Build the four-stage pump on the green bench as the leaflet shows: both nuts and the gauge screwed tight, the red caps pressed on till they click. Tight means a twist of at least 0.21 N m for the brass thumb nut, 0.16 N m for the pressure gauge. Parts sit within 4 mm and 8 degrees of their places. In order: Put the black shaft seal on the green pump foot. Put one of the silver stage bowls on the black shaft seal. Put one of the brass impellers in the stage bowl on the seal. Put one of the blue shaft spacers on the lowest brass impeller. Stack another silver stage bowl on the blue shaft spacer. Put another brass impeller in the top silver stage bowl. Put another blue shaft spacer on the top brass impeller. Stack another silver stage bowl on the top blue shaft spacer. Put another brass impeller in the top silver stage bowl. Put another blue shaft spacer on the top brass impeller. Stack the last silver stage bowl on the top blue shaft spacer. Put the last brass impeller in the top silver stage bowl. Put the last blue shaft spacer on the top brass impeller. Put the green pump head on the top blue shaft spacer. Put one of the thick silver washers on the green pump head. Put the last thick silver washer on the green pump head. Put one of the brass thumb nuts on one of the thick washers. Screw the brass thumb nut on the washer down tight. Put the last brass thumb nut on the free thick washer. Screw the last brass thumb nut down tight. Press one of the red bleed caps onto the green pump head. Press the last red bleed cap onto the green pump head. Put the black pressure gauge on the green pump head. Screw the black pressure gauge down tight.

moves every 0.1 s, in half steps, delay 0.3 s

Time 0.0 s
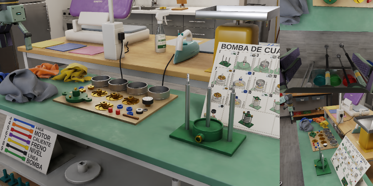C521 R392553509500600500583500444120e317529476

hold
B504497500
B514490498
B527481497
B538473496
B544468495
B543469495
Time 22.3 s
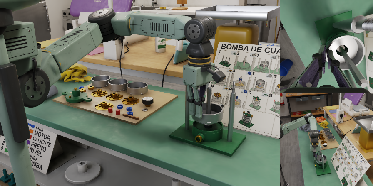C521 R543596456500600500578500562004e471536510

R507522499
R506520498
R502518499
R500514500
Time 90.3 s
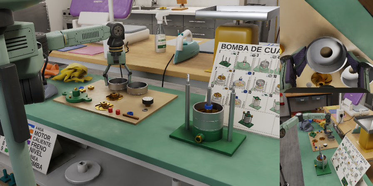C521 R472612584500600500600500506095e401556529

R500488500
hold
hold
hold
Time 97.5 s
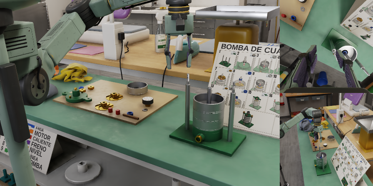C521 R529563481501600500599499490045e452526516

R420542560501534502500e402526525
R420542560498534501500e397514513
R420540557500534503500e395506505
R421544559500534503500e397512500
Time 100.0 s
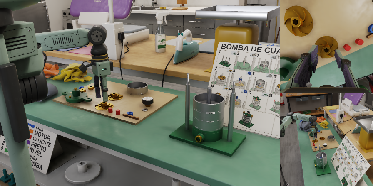C521 R461610531500600500544500410043e372557518

hold
R500500500500500500473
hold
hold
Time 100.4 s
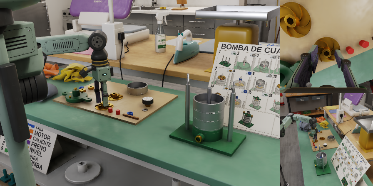C521 R461614531500600500544500410043e372559518

hold
hold
hold
hold
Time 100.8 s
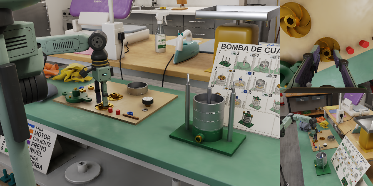C521 R461614531500600500544500410031e372559518

hold
R500500500500500500494
hold
hold
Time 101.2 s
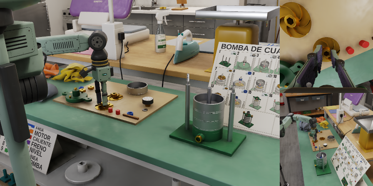C521 R461614531500600500544500410021e372559518

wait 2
R500476500
R499454498
R499446498
R498452501
R500470503
R501488502
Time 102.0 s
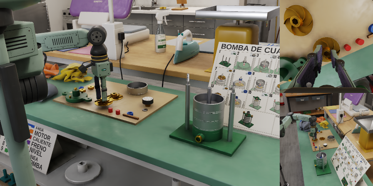C521 R461608530500600500544500410021e372557518

hold
hold
R506476495
R516452488500498500500
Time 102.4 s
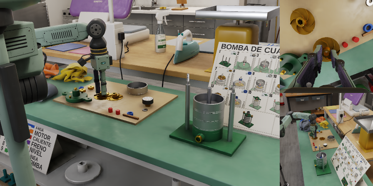C521 R461603531500600500544500410021e372553518

R540442473500494500500
R562444456500490500500
R579446444500488500500
R580448440500488500500
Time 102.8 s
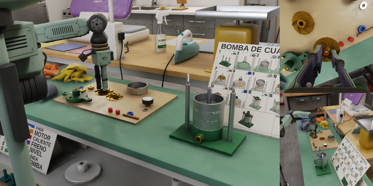C521 R463597529500600500545500411021e374551518

R579452441500488500500
R576456444499488498500
R575452442499488498500e578450501
R575448440499488498500
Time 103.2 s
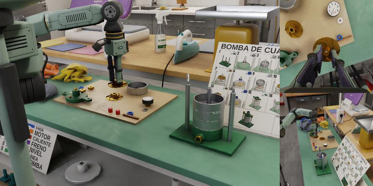C521 R480585517499600500553501415021e389541523

R575450440502488499500
R576454441502488499500e591474497
R577454443500488500500e598488496
R576456444499488498500
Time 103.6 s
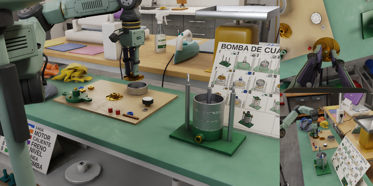C521 R496575505500600500560500420021e407530524

R579456441499488498500
R580460440502488499500e601490478
R583472437502488499500e604500475
R582486436499488498500
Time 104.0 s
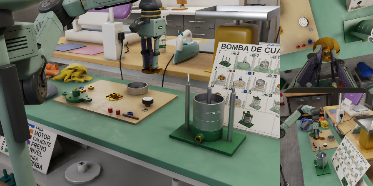C521 R512565492500600500567500426021e427525522

R583492437499488498500
R586496438500488497500
R589500438502488499500e597514452
R583504443502488499500e591522452
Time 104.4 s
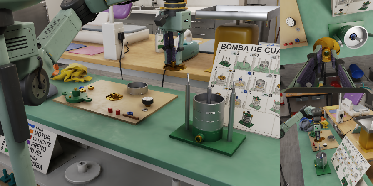C521 R530560479499600500574500432021e449522516

R567518452500490497500
R548530466500494497500
R525538486
R510540496
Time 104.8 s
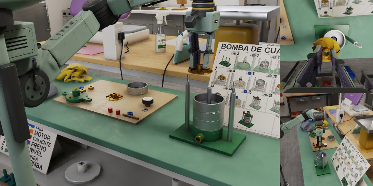C521 R548561466499600500579501439021e469524505

R501528502
hold
hold
R500498500
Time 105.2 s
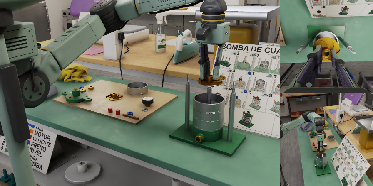C521 R553569463500600500580500440021e475528502

R500500500500498500500
R498508501
R497516500500498500500
R497520500500498500500
R498518501
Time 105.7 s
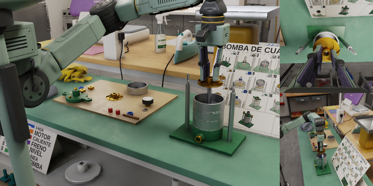C521 R553569463500600500581500441021e475528503

R498518501
R500516500
R500510500
hold
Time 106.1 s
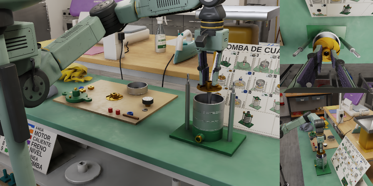C521 R553573463500600500581500442021e474530504

hold
R498520501
R498540501
R498548501
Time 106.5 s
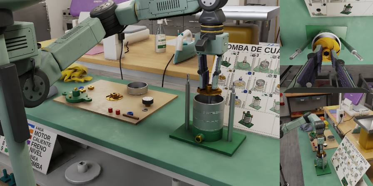C521 R553575463500600500581500442021e474531505

R498542501
R498532501
R498522501
R500510503
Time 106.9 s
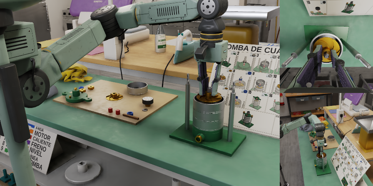C521 R553582463501600500581499442021e474534506

hold
hold
R498502501500500500515
R498502501500500500512
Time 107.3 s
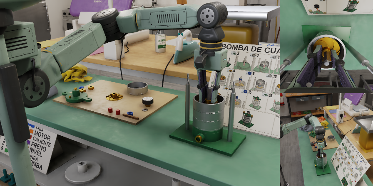C521 R553587463500600500581499442021e475536507

hold
hold
hold
hold
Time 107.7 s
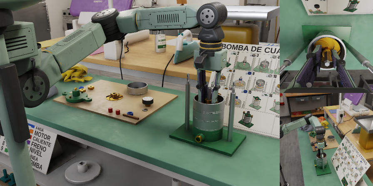C521 R553587463500600500581499442028e474536507

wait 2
R500472503
R501440504
R500412500
R496404501501496502505
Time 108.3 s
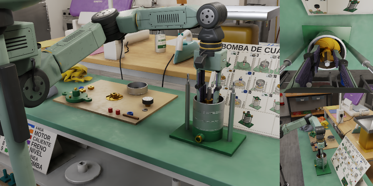C521 R553587463500600500581500442033e474536507

R477416520501482502500
R455440542500466500500
R435470562500450500497
R423492573500442500500
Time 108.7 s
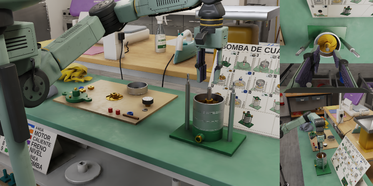C521 R552568464500600500583500444036e474529504

R417508578500438500500e409508556
R414514581498438501500e407518555
R420518581498438501500
R424518580500436503500
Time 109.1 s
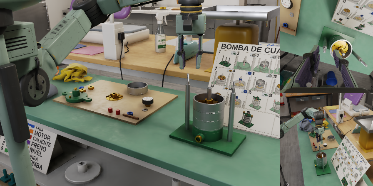C521 R538563477501600500598499478035e460523511

R423520579500436503500
R421524577498436501500
R423526576500438500500
R423528579501438502500
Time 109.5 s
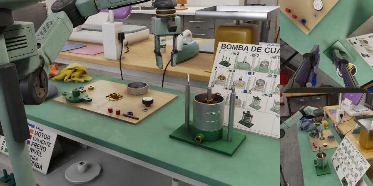C521 R521566495500600500597499525035e439525520

R424526575500440503500e417518506
R426524573498440501500e423534509
R424524575500438500500e421526501
R424526575501438502500e423512491
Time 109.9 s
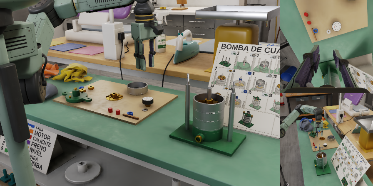C521 R504572511501600500576499565035e417526523

R426530576501440502500
R426532579500438500500
R427528580500438500500
R430524581501440502500
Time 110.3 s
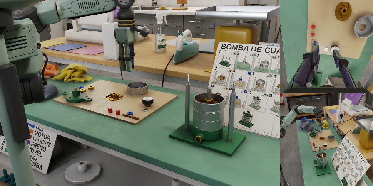C521 R490577525500600500544500590035e400531523

R428526582501438502500
R427528578500440500500
R424528577500438500500
R423526576501440502500
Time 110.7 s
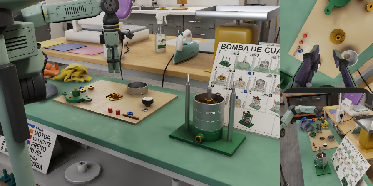C521 R474583542500600500499500600035e387533519

R423524573501440502500
R426524573501438502500
R426524573501438502500
R423526576500438500500
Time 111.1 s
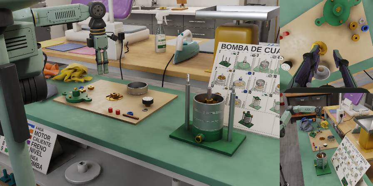C521 R455590561500600500450500586035e378535516

R422530574502440499500
R422536572503442500500
R441544554501456502500
R467548535501474502500
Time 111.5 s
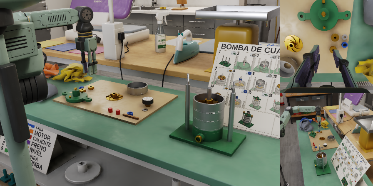C521 R439595577500600499416501555035e374537514

R486552518501488502500
R497546505
R500528500
hold
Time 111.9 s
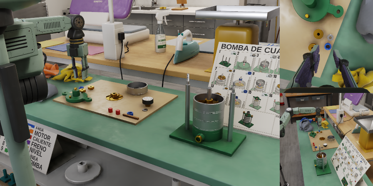C521 R428605587500600499404500528035e373541515

hold
R500500500
R500504500
R500516500
